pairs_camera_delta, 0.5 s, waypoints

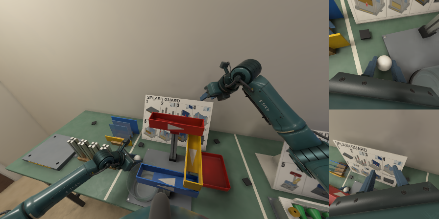R 208 -58 530, -17 26 95, 96 -16 22, 48. L -153 275 609, 43 37 82, 73 39 -56, 38. Base. Camera 605, 0 -81 -58

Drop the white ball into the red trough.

R: position x=+0 y=+0 z=+0 | L: position x=+22 y=-150 z=-103 rotation rx=+1.2 ry=+0.7 rz=-0.5 grip=-10 | base forward=+0 left=+0 turn_left=+0.0
